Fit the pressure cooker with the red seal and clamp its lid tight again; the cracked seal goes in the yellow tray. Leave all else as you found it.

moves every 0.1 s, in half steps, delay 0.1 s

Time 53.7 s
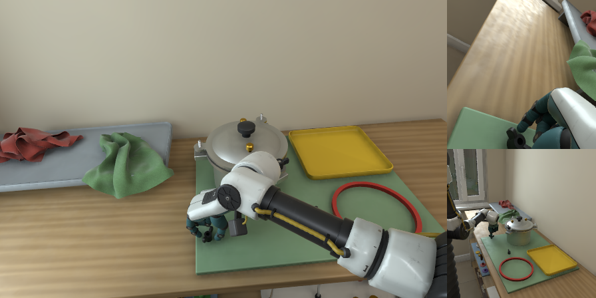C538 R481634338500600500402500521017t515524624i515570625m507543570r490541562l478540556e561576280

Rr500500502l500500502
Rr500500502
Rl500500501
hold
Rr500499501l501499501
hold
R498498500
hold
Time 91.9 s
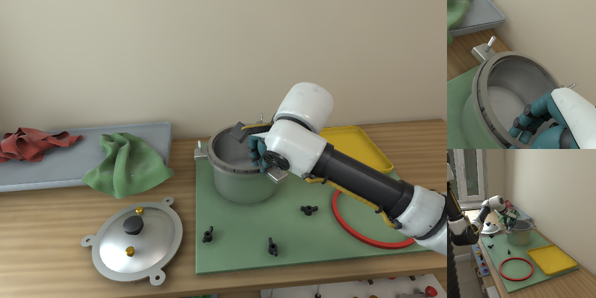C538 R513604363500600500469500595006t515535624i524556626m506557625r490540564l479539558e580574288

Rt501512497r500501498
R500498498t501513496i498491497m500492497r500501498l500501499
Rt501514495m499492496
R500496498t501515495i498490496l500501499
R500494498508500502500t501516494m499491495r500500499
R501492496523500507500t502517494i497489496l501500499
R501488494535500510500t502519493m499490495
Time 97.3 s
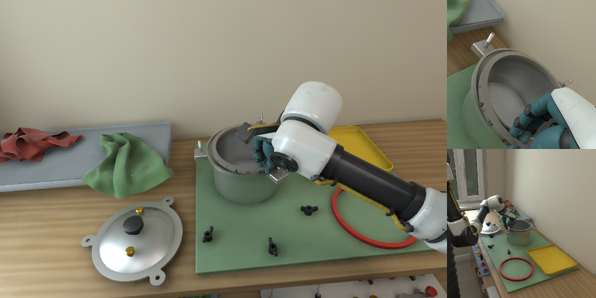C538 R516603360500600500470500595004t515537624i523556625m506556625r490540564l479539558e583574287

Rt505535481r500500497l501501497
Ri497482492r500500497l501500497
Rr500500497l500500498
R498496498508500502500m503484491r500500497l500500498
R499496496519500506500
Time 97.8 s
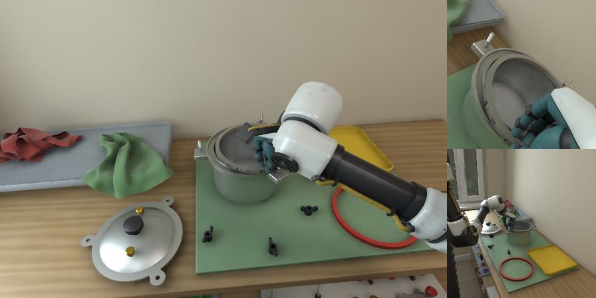C538 R516602361500600501469499595003t515538624i522557625m504556625r490540560l479539555e583575286

R500488492528500511500t505534482i497481491r500501497l500501498
R502478490532500511500
R502464490527500508500
R501454494t503534482r499501499l500501498
R498448500506500501500
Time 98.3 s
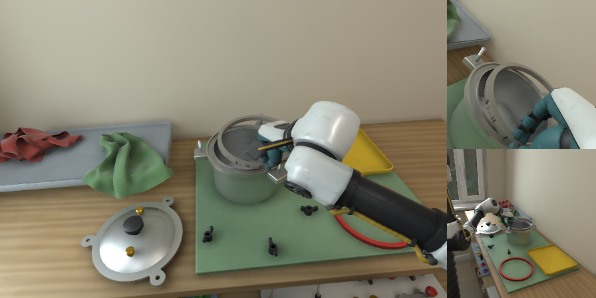C538 R516596360493598521470478593002t516538623i518556625m508555625r490541557l479541552e587576278

R496450501
R496462501t502533483i501481491m497483491r500501499l500501499
hold
R498490498
Ri494485494m499481489r500501499
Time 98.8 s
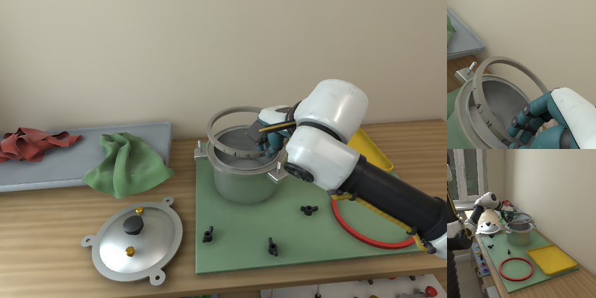C538 R516590360493597521470478593003t514537624i528553624m505557626r490542556l478542551e586576280

Rt504535482i493488495
R500498500
R507498504500504500500t505534482i495484492m497480488
R516498510502508500500
R527500514502512500500
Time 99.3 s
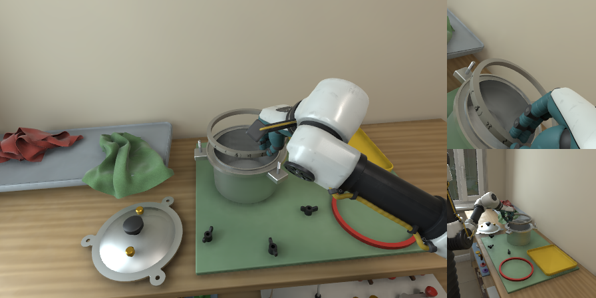C538 R517590361494597522472478593003t514539623i522557626m506557626r490543556l478542550e587575281

R535502518500516500500t505532483i498481491
R546500525500520500500
R555500531500522500500
R564502535502526500500i493484493
R571504539502530498500
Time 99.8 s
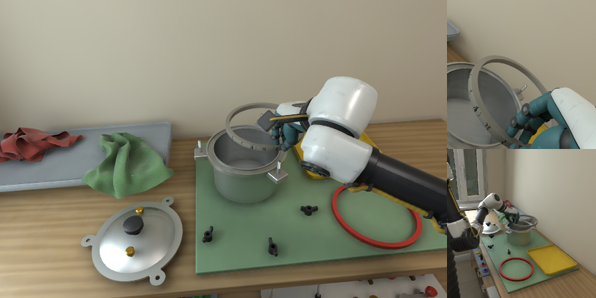C538 R529591367497597522487477597003t514537623i527554625m506557626r490543556l478542550e598571289

R571510539500530498500
R567516538500530498500t505533483i496482492
R563522537500530500500
R562526534500532500500
R562536534500532500500
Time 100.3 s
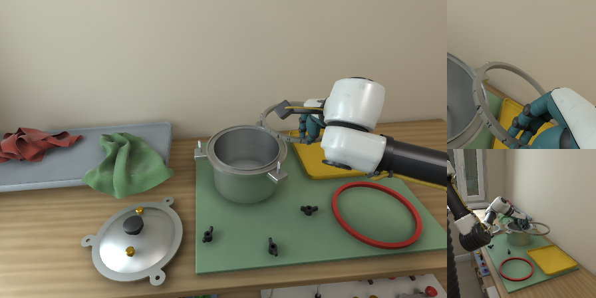C538 R547597377503598522514478597003t515538623i526555625m505557626r490543556l478542550e608563297

R558544534502532498500
R555550531502530498500
R549552528500530498500
R550554526500530500500
R547554527500530500500
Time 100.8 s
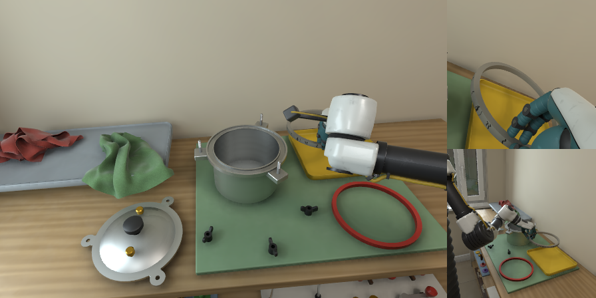C538 R559608384508598521535478591003t515538623i526555625m505557626r490543556l478542550e608562299

R546550525502528500500
R542542522502524498500t506533483i493482491
R537534519502520498500
R531526515500518498500
R524520512500514500500
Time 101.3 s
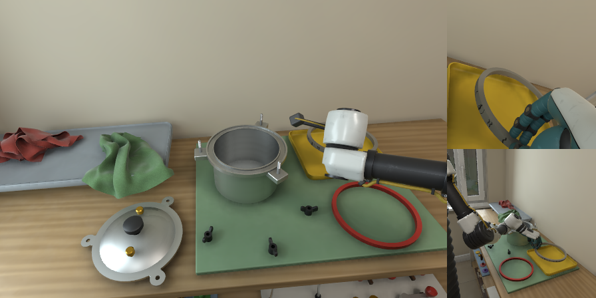C538 R569618389512597519552477583003t516538623i523557626m505556626r490543556l478542550e604564300

R517512508500510500500
R509506504t503530485i498483492m500485491
R503502503t503532483i498484493
hold
Ri501485493
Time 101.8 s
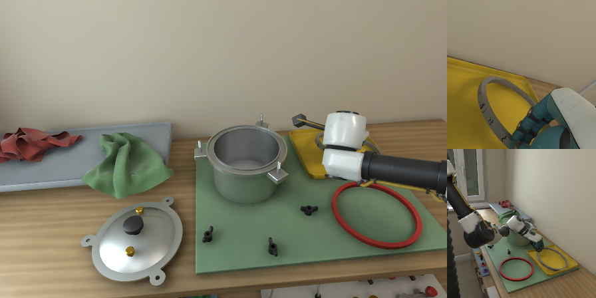C538 R571621391513597519555477580000t519541623i523553625m505553625r490543556l478542550e603564301

hold
hold
hold
R498494500
hold
hold
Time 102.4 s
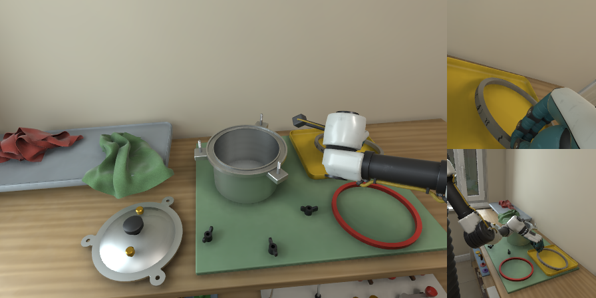C538 R571620391513597519555477580000t517545622i519554625m504554625r490543556l478542550e603564301

hold
R479504510
R463516518
R461538518
R477556509498500500500
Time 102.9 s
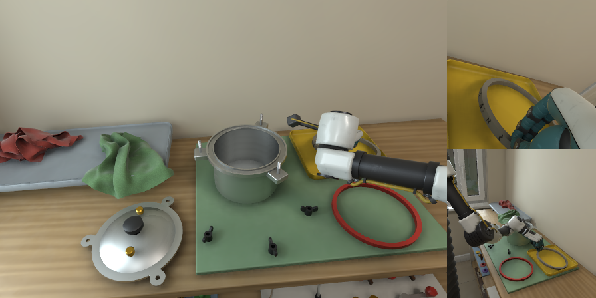C538 R566625394513597518555477580000t517545622i519553625m504553625r490543556l478542550e595566301

R493554503493500505500
R502540500485500513500
R504524501475500519500i500482491m500489493
R505516503471500520500t504524486i500480491m500494497
R503516503476500515500t499494505i502501500m501506506r500497510l501497509
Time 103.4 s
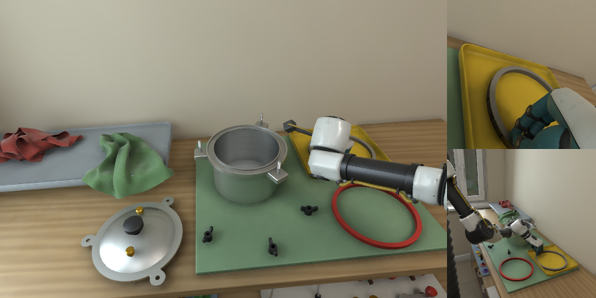C538 R566632394504600506557493582000t517554618i526550623m505542618r490543556l478542550e592566304

Rt499490505i497502501m501510506r500498507l501498507
Rt499487504i499505501m502514507r500499506
Rt500482503i499506500m501517507r500500502l500500502
Rt499478504i500509500m501517507r500500502l500500502
Rm501519508r500500502
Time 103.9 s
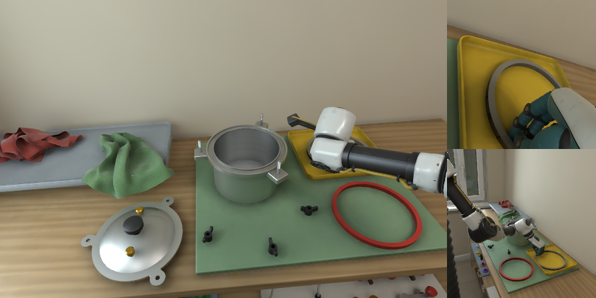C538 R566633394500600500557500582000t517546620i524561625m505547619r490540565l479540559e593564306

Rt498478506i500505501m501519509r500500502l500500501
Rt499487503i499502501m500510503l500499501
Rt499490502i500503501
Ri500503501
Rt500493501
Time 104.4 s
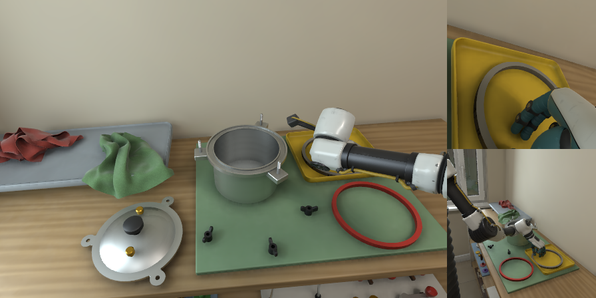C538 R566633394500600500557500582019t515530624i524563625m506564625r490540566l479539560e593565306

Rt500493501
Rt500494501i500502500
Rt500495501
Rt500496501
R499490494i500499500
R501470494t500497501
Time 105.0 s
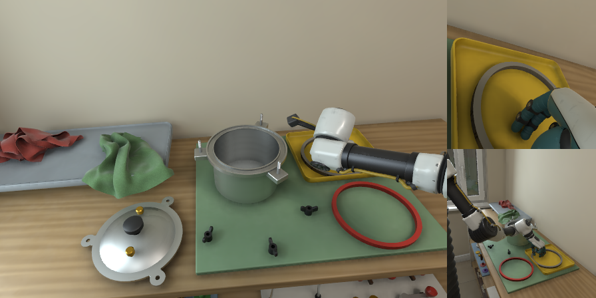C538 R566633394500600500557500582021t515528625i524565626m506564625r490540566l479539560e593564306

R502452484t500494500i500502500m500504500
R504446464t500498500
R505460433t500501499
R510474410t500503499
R510486394
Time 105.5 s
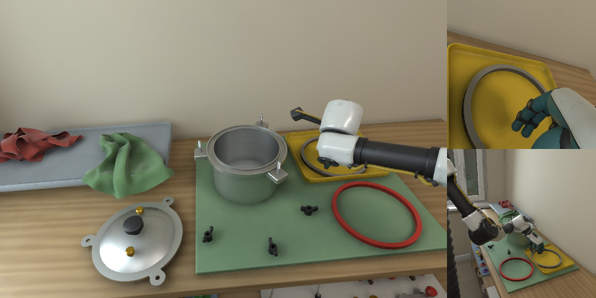C538 R567625384500600501557499582027t515525625i524567626m506568625r490540566l479539560e606562302

R508490385
R504494382
R505496380
R506498380
R506500380
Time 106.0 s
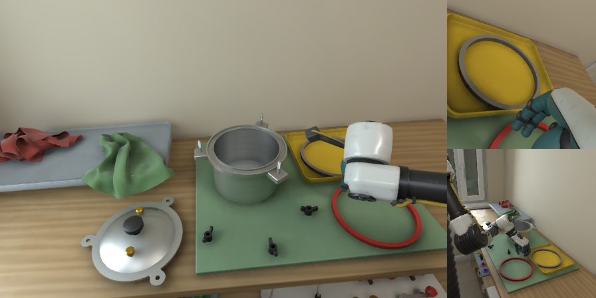C538 R569623360500600501557499582026t515526624i524567626m506568625r490540566l479539560e617562286

R507504389
R506508399
R506512417
R503514433
R498510454
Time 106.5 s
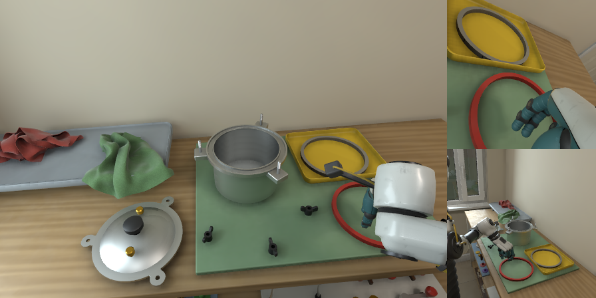C538 R571626335500600500557500582026t515526624i524567626m506568625r490540566l479539560e618564264

hold
hold
hold
hold
hold
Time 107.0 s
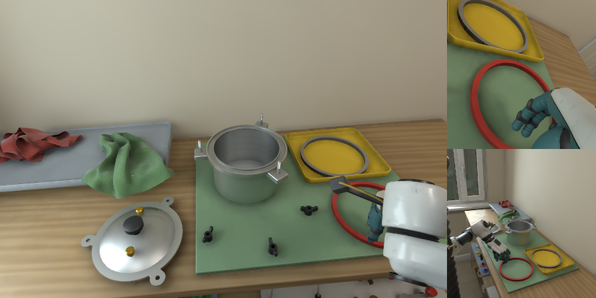C538 R571626332500600500557500582026t515526624i524567626m506568625r490540566l479539560e618565261

R494514499t500502500i500498500m500499500l500500499
R492530500t501507499i500496499m500497499r500500498l500501498
R492540500t500502500i500498500m500499500r500500499l500500499
R494536499t500499500i500501500r500500501l500500501
R496522499r500500501
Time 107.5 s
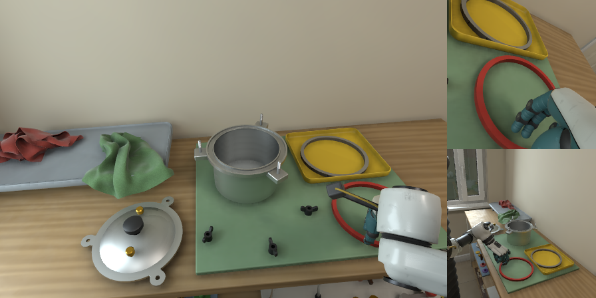C538 R570632332500600500557500582020t516530624i524564625m506566625r490540565l478539559e614567259

hold
hold
hold
Rt500504500i500495500m500495500
hold
Ri500495500m500495500
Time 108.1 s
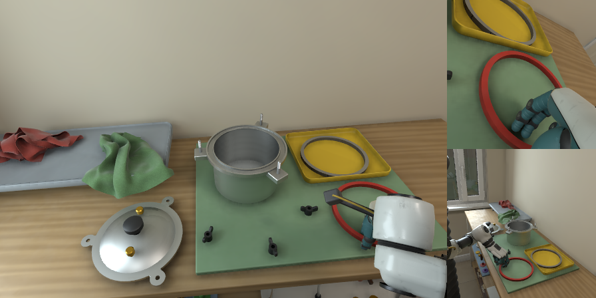C538 R570634332500600500557500582020t515529624i524564626m506564625r490540566l478539560e614567259

Rt500503500i500495500m500495500
Rt500503500i500495500m500495500
R498498500t500503500i500494500m500495500
Rt500503500i500494500m500495500
Rt500503501i500494500m500501500
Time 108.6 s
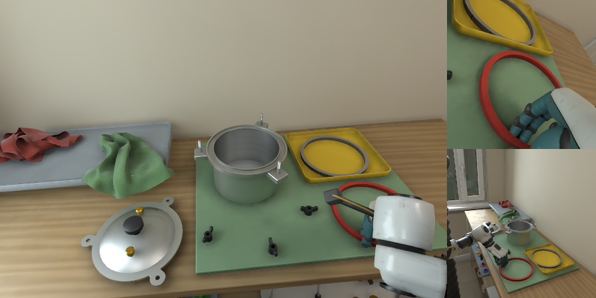C538 R570634332500600500557500582008t515534624i524556626m506557626r490540566l478539560e614567259

Rt499500500i500498499m500499499
Rt501513495i498493496m500493496r500500499l501500498
Rt503527488i496486493m499486493r500500497
Rt505535482i495482491m499483491l501500497
Rr500500497l501500497
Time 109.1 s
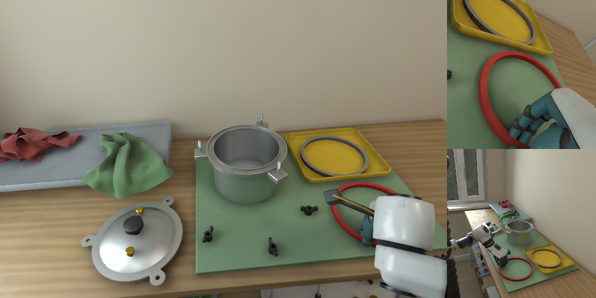C538 R570634332500600500557500582003t515536624i524554625m506554624r490540564l479539558e614567259

Rr500500497
R496496499505500495500t504535482i492485493r500500497l500500498
R495494497517500489500r500500497l500500498
R493490494524500483500
R493480494529500480500i492484492r500501497l500501498
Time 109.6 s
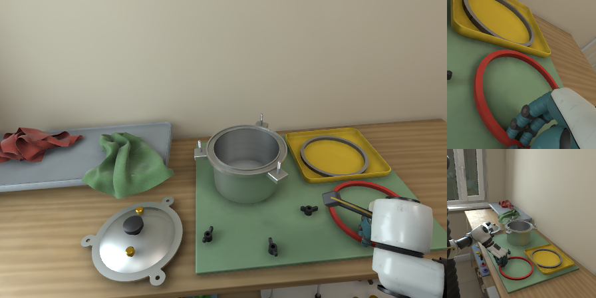C538 R570634332504600506557493582002t515536624i527552625m505554625r490540560l479539555e610568255

R493468494524500485500
R495458495514500491500
R497452497t506534483i493483492m500482490r499501498l500501498
R496452499
R496462499
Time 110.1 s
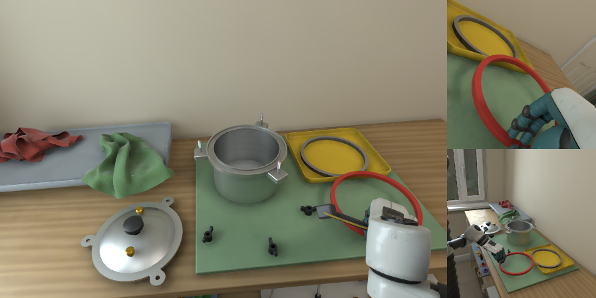C538 R569626332513597519555477580002t515537623i526553625m505555625r490541557l479541552e608569250

Rt506533483i493482491m499482489r500502499l500501499
hold
R498496500
hold
hold
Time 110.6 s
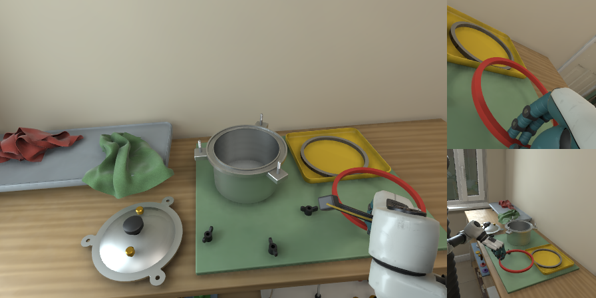C538 R569622332513597518555478580002t515537623i526553625m506555626r490543556l478542551e609568250

R493490505500496500500
R486482507500494500500
R475470509500488500500
R469464511500486498500i493481490m499481488
R462454516502480498500
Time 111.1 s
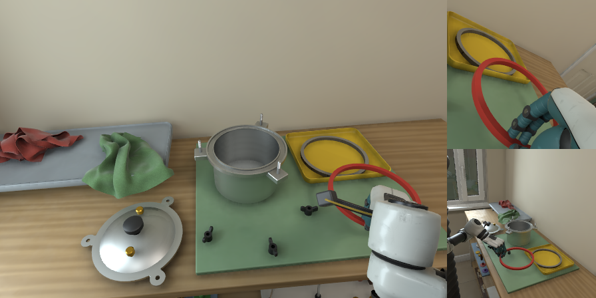C538 R566618333512598519550478584002t515537623i526553625m506555626r490543556l478542551e608569251

R456448523502478500500
R451438526502474500500
R448430531500472500500
R448430529500470500500
R448430531500470500500
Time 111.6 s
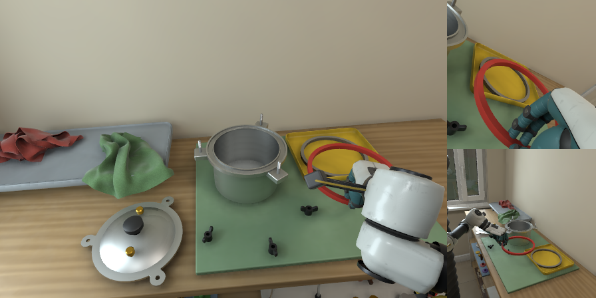C538 R554603340507597521530478593002t515537623i525553625m505555625r490543556l478542551e606571256

R448432529500468500500
R448428531502468500500
R448424531502468500500
R446426531502470500500
R437448535500470500500
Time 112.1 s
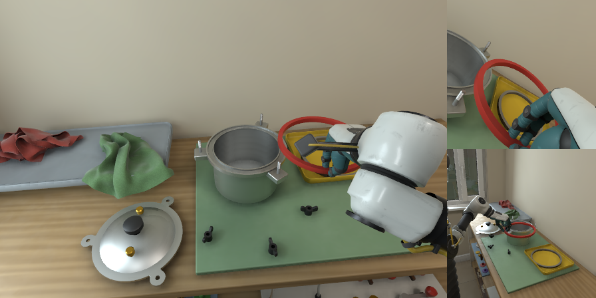C538 R544588347501597523508477597002t515537623i525553625m505555625r490543556l478542551e603572268

R430480539500470500500
R422506544500470498500
R420516544502470500500
R421520542502470500500
R424520536502470500500t507533484i494480490m500481488
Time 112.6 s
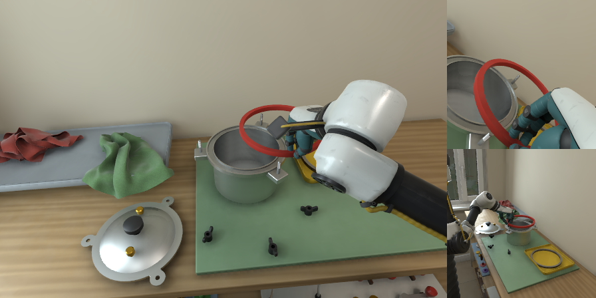C538 R526588357497597522484477596002t515537623i525553625m505555625r490543556l478542551e592575278

R435524533500474500500
R449526525500478502500
R468532515
R485534505t505532483m499484489
R494534499
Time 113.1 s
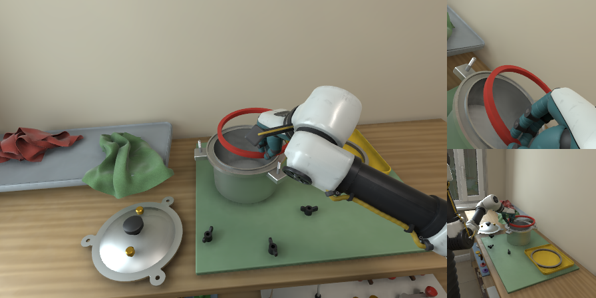C538 R516596363493597521470478593002t518537623i523555626m506553624r490543556l478542551e586575281

R499526496502500500500
R498514498t503532484m498486491
R498504498
hold
Rt501532484m496487493
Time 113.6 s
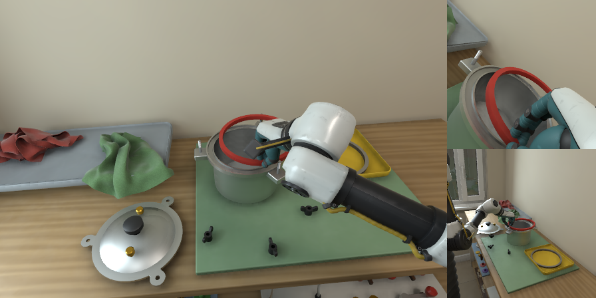C538 R515600363493597522470477593002t519537623i523555626m509552624r490543556l478542551e586576279

hold
R495496497
R487498495
R479498493
R473498492t500532484m496486492
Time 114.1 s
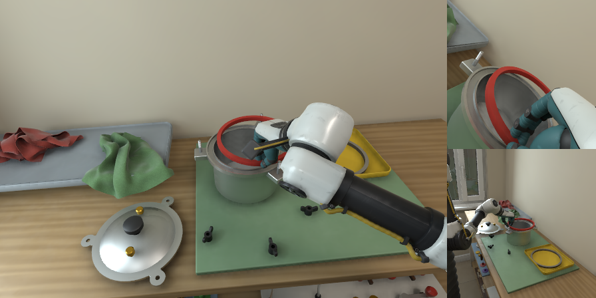C538 R513600362493597522471477593002t519537623i523555626m509553624r490543556l478542551e584576278

R471498491
R474498490
R483498492t501531484m498485490
R491496496
hold
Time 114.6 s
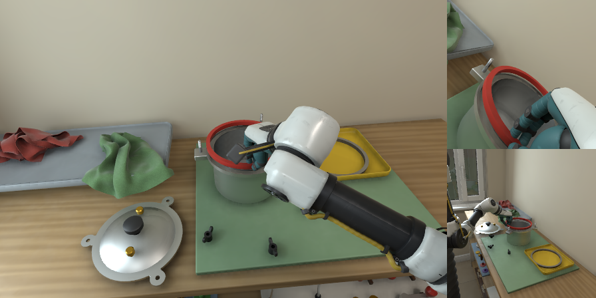C538 R509600361493597522471477593002t516537623i523555626m504553624r490543556l478542551e578577276

Rm500483489
hold
hold
Rt501531485m499484490
hold
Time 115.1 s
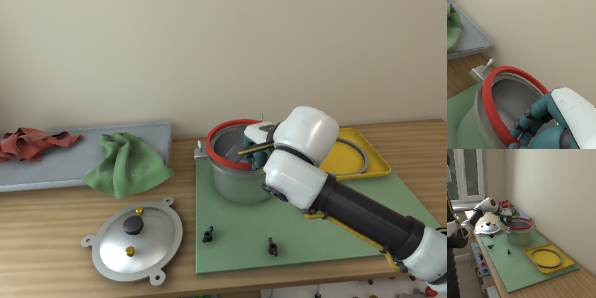C538 R509600361493597522470477593002t516537623i523555626m506554625r490543556l478542551e578577276

R500498498
hold
hold
hold
R506500499498500500500
R514506501495500497500
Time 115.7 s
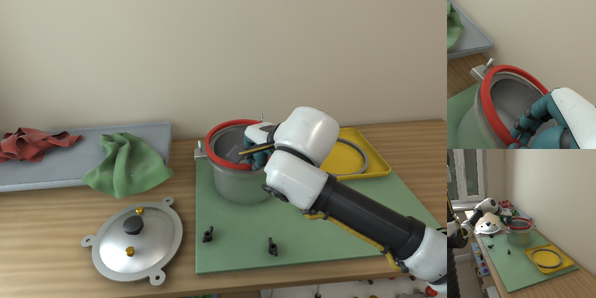C538 R509600361493597521470478593002t516537623i523555626m507554625r490543556l478542551e578577276

R511512505485500495500
R503512505475500492500
R496508507467500491500
R497504505466500488500
R497498503476500490500
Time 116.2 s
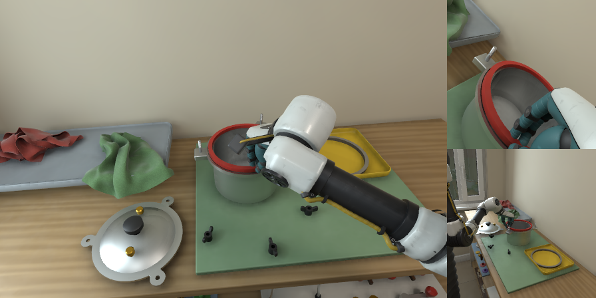C538 R511603362498600505470495595002t516536624i523554626m507553624r490543556l478542551e577575285

R498496500t500525490i498485494m498489494
R498498498t500509497i499495498m499496498
Rt500500499i499502500m501502500
Rt500498499i499504500m502504500
Rt500496499i500505500m501505500
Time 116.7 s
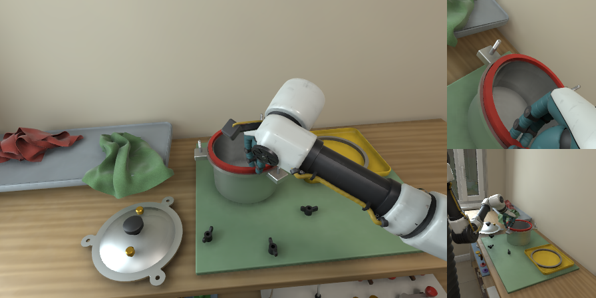C538 R511603362501600497470503595006t516534624i523555626m506554624r490543556l478542551e576575288

Rt500492500i500511500m500511501r500498504l500498504
Rt499494501i500509500m500509501r500499503l500499503
Rt499498501i501506500r500498507l501498506
Ri501501500r500499504l501499503
Rr500500504l500500502
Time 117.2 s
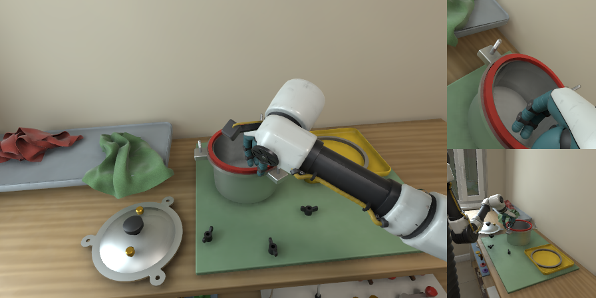C538 R511603362501600497470503595023t515527624i523566626m507565625r490541561l478540555e576575288

R498494498r500500502l500500502
R500482498502500500500r500500502
R500470498504500501500r500500502
R500462498506500501500r500500502l500500502
R498464498r500499501
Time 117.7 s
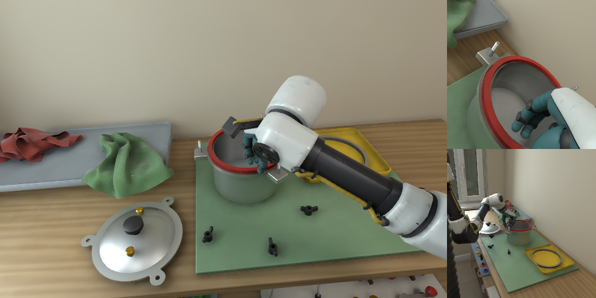C538 R511600362501600498470502595022t515528624i524566625m507565625r490541565l478539558e576575288

R498476498504500501500r500499501
Rl501500500
R498496498
hold
hold
hold
